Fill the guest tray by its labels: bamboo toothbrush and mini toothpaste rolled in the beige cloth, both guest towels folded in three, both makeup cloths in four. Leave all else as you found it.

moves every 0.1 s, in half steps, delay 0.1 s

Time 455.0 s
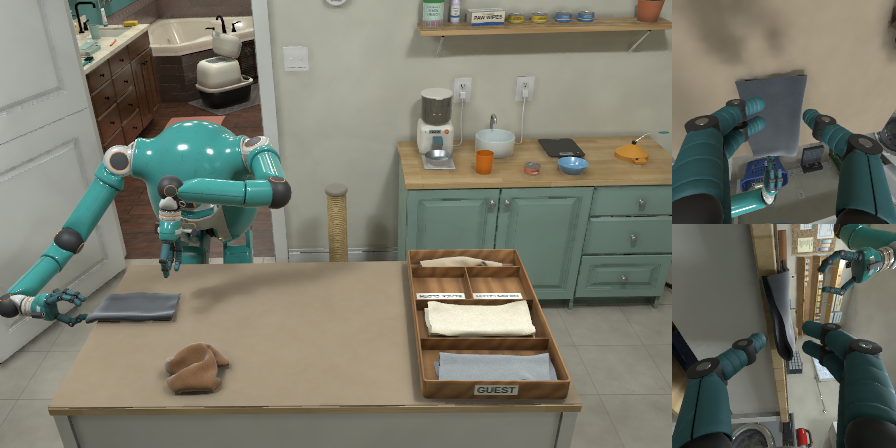C529 R300772614599495487495400500037t500472646i512526647m488527647e264760692 L370738615489597477495476403039t500529646i512472647m488472647e446699652

R524502496
R526502497
R526502497
R526500497
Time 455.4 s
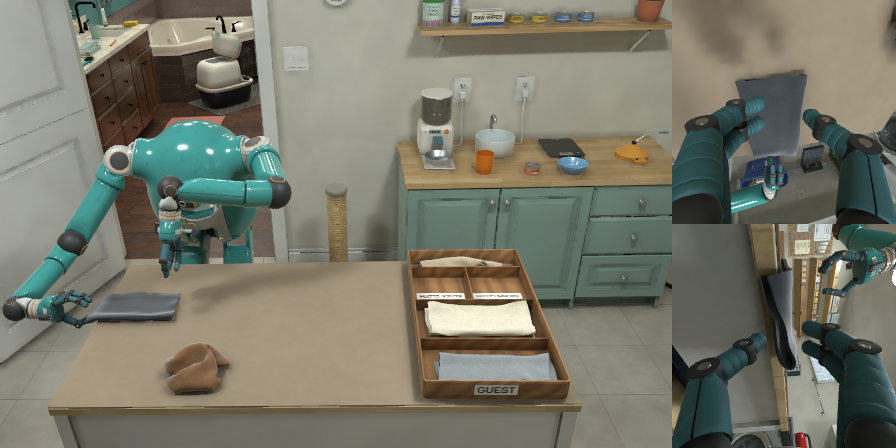C529 R305772614599495487495400501037t500473646i512526647m488527647e266762692 L370738615489597477495476403039t500529646i512472647m488472647e446699652

R526498497
R520500499
R514500498
R508500498
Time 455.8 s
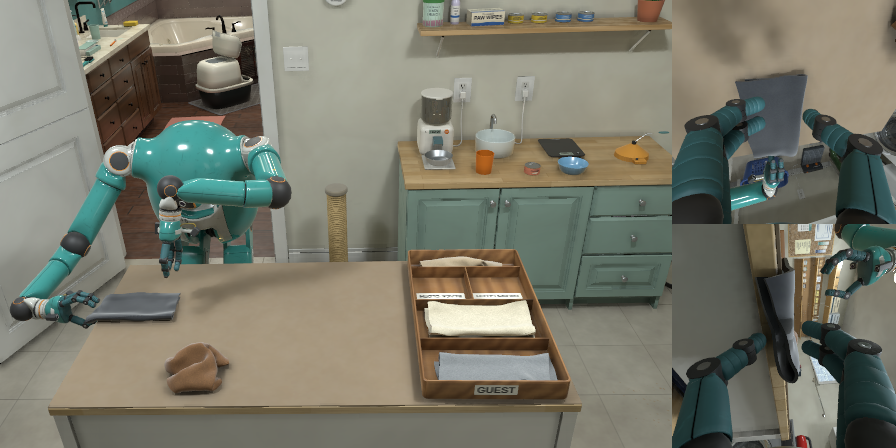C529 R310772613599495487495400500037t500473646i512526647m488527647e268763693 L370738615489597477495476403039t500529646i512472647m488472647e446699652

hold
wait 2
Rt500502500i500498500m500499500
R500498500t500508498i500493499m500494499
Rt500505500i500494500m500495500
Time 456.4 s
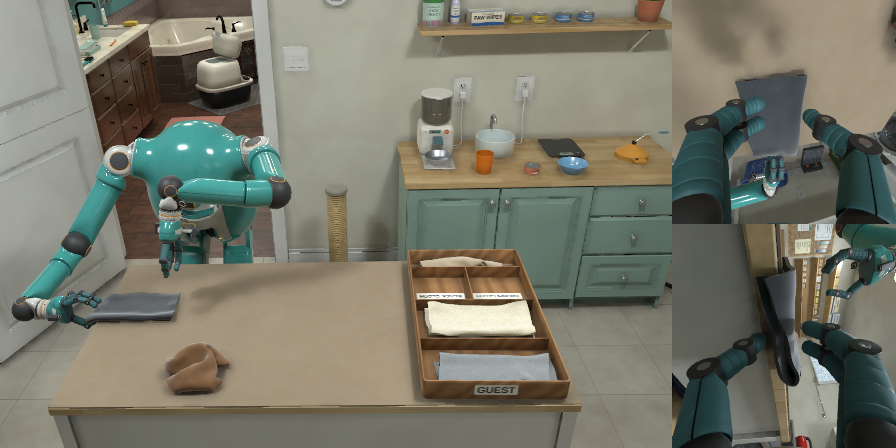C529 R311772613599495487495400500035t500474646i512525647m488526647e268763693 L370738615489597477495476403039t500529646i512472647m488472647e446699652

R500498500t500505500i500495500m500492500
R500498500t500503501i500495500m500496500
R500498500t500507500i500495500m500492500
R500498500t500505500i500495500m500495500
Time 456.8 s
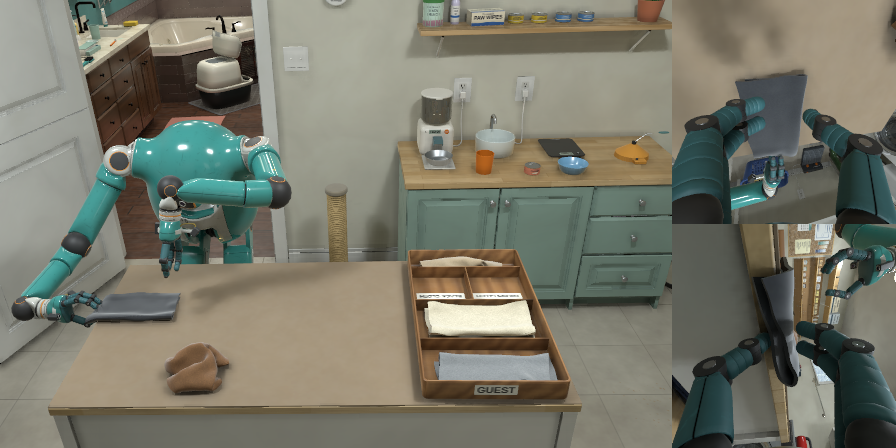C529 R311772613599495487495400500023t500479645i512520647m488519646e268763693 L370738615489597477495476403039t500529646i512472647m488472647e446699652

R500498500t500505500i500495500
R498498501t500504500i500495500m500495500
R498498501t500504500i500495500
R500498500t500505500i500495500m500495500
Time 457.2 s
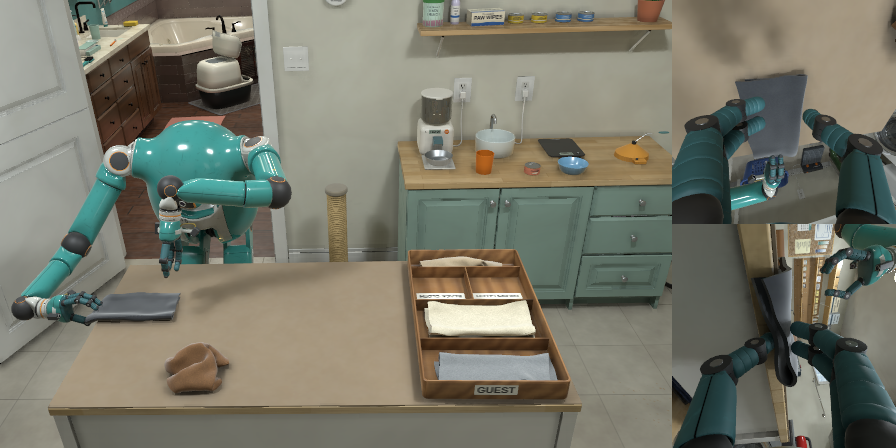C529 R311771613599495487495400500012t500485645i512514647m488514646e268763693 L370738615489597477495476403039t500529646i512472647m488472647e446699652

Rt500505500i500495500m500495500
Rt500505500i500494500m500495500
Rt500505500i500494500m500494500
Rt500506499i500493499m500493499
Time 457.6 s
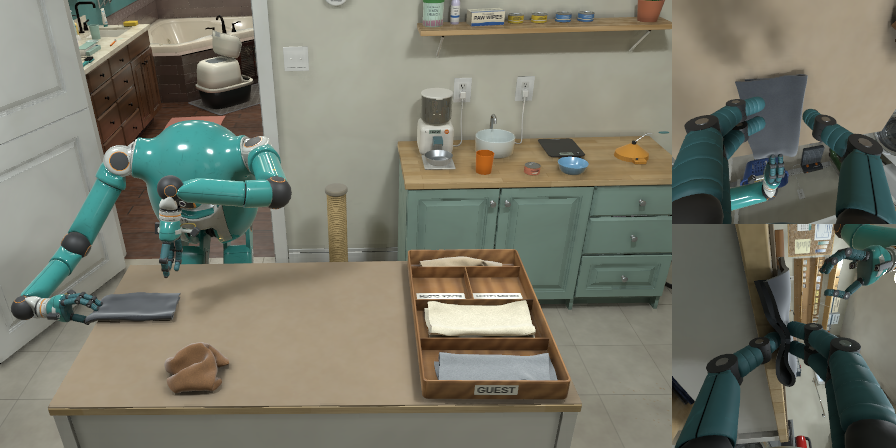C529 R311771613599495487495400500005t500489646i512510648m488511647e268763693 L370738615489597477495476403039t500529646i512472647m488472647e446699652

Rt500502499i500491499m500492499
Ri500490498m500491498
Rt500511495i500490495m500491496
Rt500522490i500485492m500485493
